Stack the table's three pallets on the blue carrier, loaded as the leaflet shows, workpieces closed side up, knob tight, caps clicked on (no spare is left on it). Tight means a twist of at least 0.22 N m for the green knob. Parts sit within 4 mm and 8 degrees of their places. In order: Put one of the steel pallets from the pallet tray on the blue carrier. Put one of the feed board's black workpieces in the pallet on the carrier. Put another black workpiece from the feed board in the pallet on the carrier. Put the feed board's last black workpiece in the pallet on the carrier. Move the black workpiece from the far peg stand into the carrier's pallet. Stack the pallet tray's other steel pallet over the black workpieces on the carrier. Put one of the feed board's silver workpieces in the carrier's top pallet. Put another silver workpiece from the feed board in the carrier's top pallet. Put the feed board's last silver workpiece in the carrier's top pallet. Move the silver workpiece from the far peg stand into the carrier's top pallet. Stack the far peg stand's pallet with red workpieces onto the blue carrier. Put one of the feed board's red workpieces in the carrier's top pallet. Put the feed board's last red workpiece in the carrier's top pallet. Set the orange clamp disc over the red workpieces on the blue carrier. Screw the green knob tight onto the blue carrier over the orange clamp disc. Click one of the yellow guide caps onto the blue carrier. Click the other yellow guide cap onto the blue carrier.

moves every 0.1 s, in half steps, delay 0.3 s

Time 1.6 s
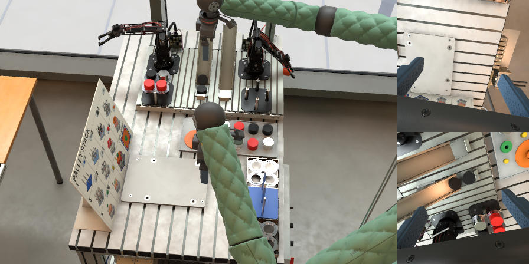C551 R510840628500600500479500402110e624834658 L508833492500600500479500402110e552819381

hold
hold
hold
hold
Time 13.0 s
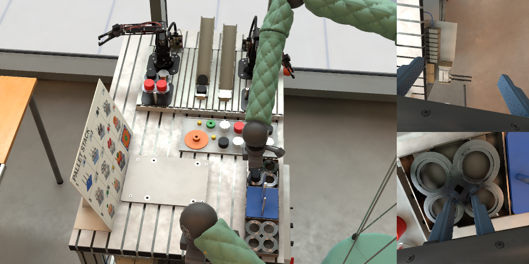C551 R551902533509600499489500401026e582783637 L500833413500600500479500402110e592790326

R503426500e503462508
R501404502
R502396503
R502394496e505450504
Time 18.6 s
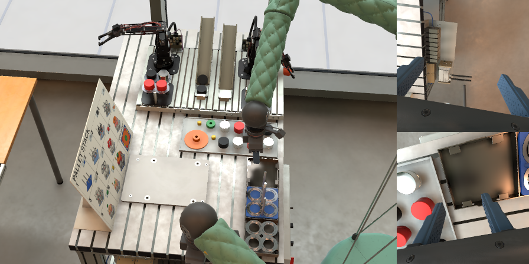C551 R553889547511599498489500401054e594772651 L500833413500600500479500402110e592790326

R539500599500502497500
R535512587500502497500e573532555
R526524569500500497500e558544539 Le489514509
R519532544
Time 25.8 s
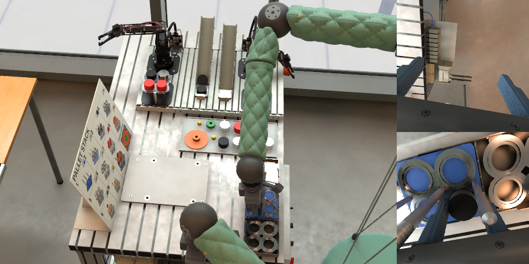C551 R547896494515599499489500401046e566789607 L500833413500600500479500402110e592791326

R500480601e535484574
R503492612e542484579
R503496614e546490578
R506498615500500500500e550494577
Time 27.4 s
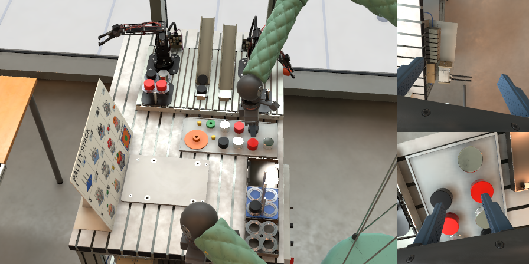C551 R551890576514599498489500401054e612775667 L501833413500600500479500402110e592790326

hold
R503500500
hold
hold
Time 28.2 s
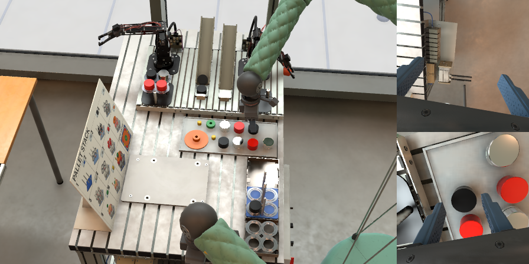C551 R552895583514599499489500401054e614778668 L500833413500600500479500402110e592790326

Re488508491
R501500502
hold
R503498500500500500460
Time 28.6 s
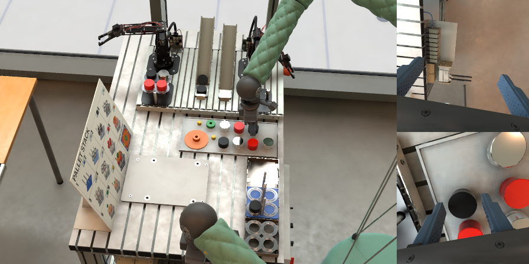C551 R552901582515599499489500401054e612780667 L500833413500600500479500402110e592790326

R503500500500500500460
R503498500500500500460
R501498502500500503460
hold
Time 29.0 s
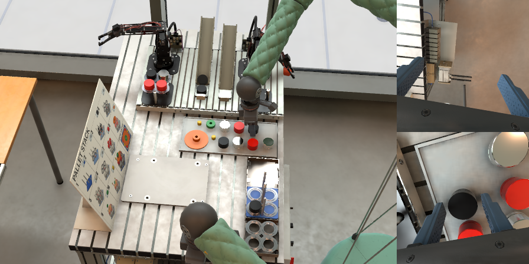C551 R552901582515599499489500401054e612781667 L500833413500600500479500402110e592790326

R504498502500500500500
hold
hold
hold
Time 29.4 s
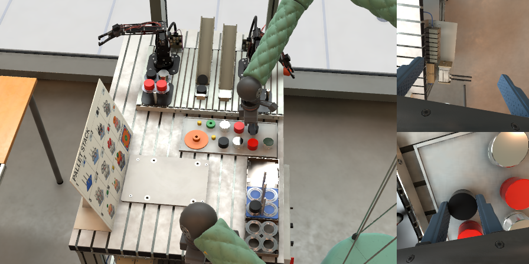C551 R552902582514599499489500401039e613781667 L500833413500600500479500402110e592790326

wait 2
R501480502
R500462497
R500444477e484476489
R499440450e466474476
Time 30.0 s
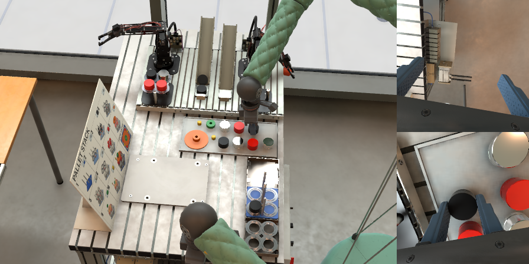C551 R552900582514599499489500401039e613780667 L500833413500600500479500402110e592790326

R494458418e444492457
R488484397e425510439
R488500387e415516427
R488500387
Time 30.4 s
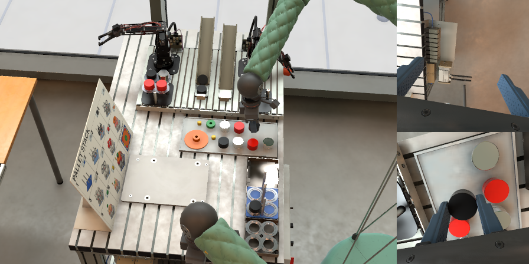C551 R551890572514599499489500401039e608775664 L501833413500600500479500402110e592790326

R491496388
R491494388e427516420
R492498389e428520411
R491500388e431522409
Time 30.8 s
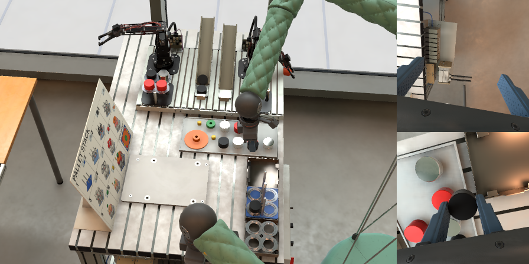C551 R548890548514599499489501401039e592778649 L500833413500600500479500402110e592791326

R494502388e437526410
R499502392e444526412
R510502409e457522425
R520510431e469526441
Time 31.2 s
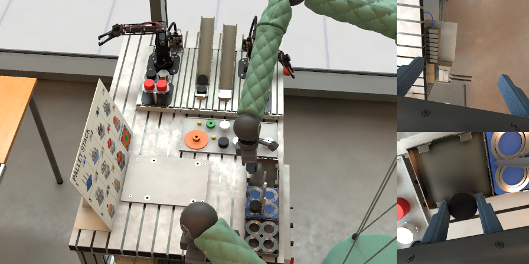C551 R546891527514599499489501401039e582780636 L501833413500600500479500402110e592789326

R518516461e481526459
R510520487
R504514499
R502506503
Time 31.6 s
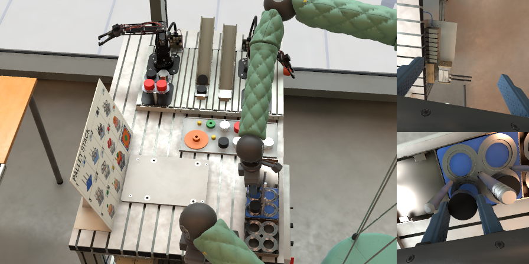C551 R548893509514599499489501401039e572785620 L500833413500600500479500402110e592790326

hold
hold
hold
hold
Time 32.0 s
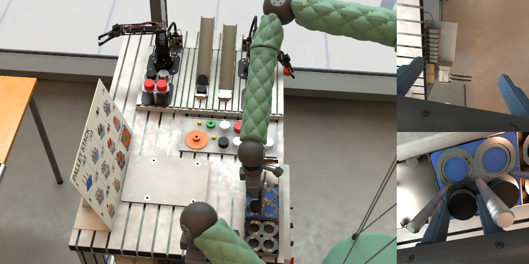C551 R548895508514599499489500401039e572786619 L500833414500600500479500402110e592790326

hold
hold
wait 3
R501500502
R504502502
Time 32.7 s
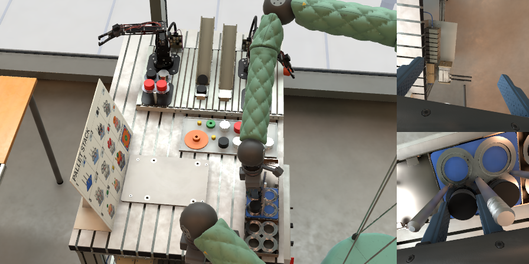C551 R548895508514599499489500401039e572786619 L500833413500600500479500402110e592790326

R504504502
R503506500
hold
hold
hold
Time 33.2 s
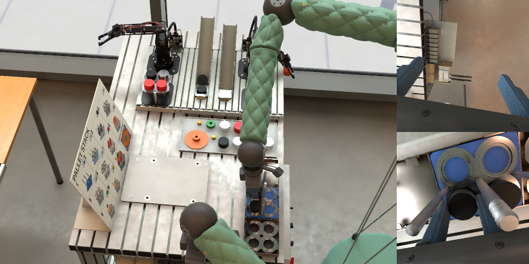C551 R549896508514599499489500401039e572787619 L500833413500600500479500402110e592790326

R503500500
R502496499
hold
hold
R503500500
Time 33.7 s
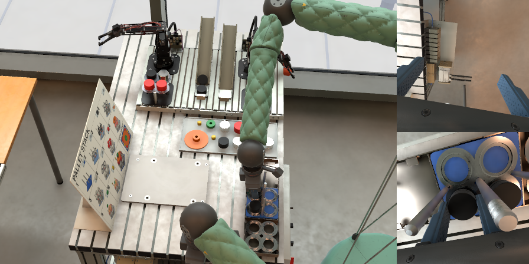C551 R548896508514599499489501401039e572787619 L500833413500600500479500402110e592790326

R503504500
hold
hold
hold
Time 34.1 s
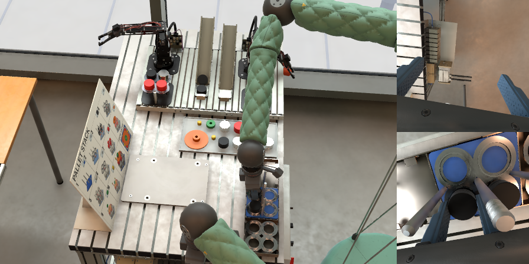C551 R548897508514599499489500401039e572787619 L500833413500600500479500402110e592790326

R503500500500500500514
R503500500500500500507
hold
hold
R502496503
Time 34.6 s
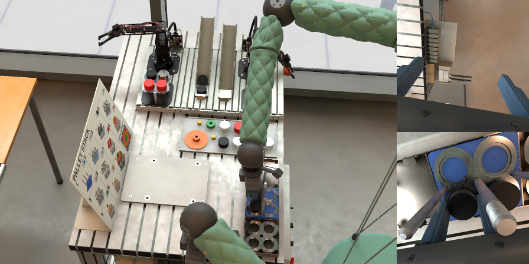C551 R548897508514599499489500401053e571788619 L500833413500600500479500402110e592790326

hold
R501488502
R498472501
R496460518
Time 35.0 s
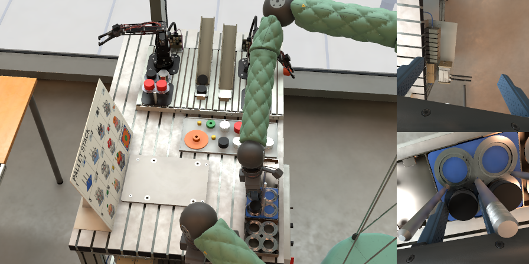C551 R548897508514599499489500401046e572788619 L500833413500600500479500402110e592790326

R494456548e515472532
R490462579498500501508e530468558
R486476599e540480568
R478490608502500509500e543488565
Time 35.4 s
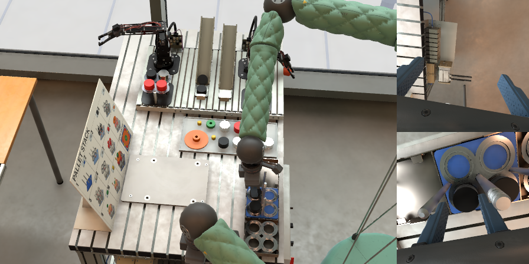C551 R548891511514599499489500401046e572785621 L500833413500600500479500402110e592790326

R465498608504500522500e544484562
R456500600503500530500e543482558
R448500599504500535500
R445498599505500536500
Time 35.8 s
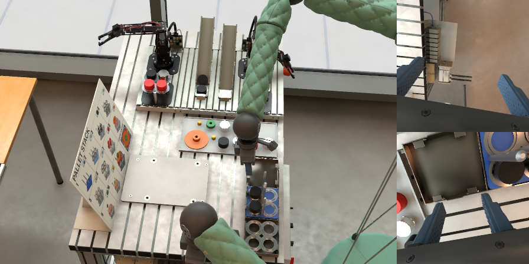C551 R542887534506600499489500401054e583777639 L500833414500600500479500402110e592789326

R445498596504500535500
R450510592503500533500e541508539
R456522580504500528500 Le491498507
R469530555502500519500
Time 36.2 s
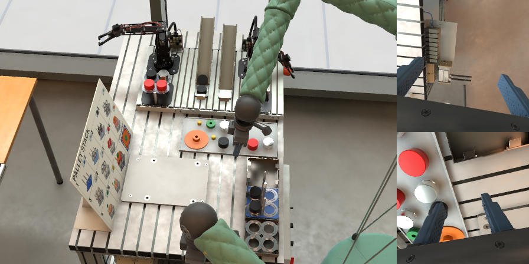C551 R530888554482598502489500401054e594775652 L500833413500600500479500402110e592791326

R487536525
R495520506
hold
R503500500
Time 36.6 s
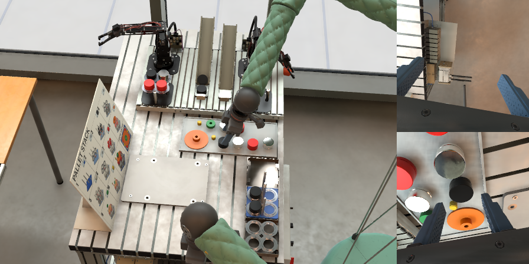C551 R523894566468595503489500401054e600779657 L500833413500600500479500402110e592790326

hold
hold
hold
hold
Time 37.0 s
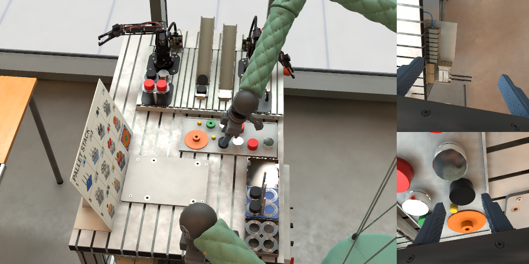C551 R523895566468595503489500401054e600780657 L500833413500600500479500402110e592790326

hold
R502498499
hold
hold
hold
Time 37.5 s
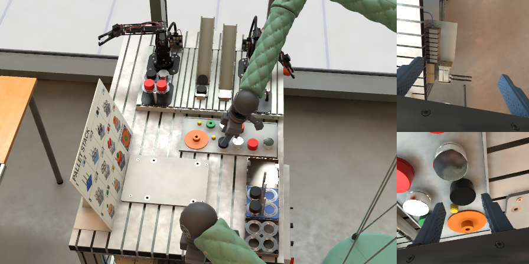C551 R523895566468595503489500401054e600780657 L500833413500600500479500402110e592790326

R504510502e489508489
R504524502e487516487
R504528502e485520484
R503524500
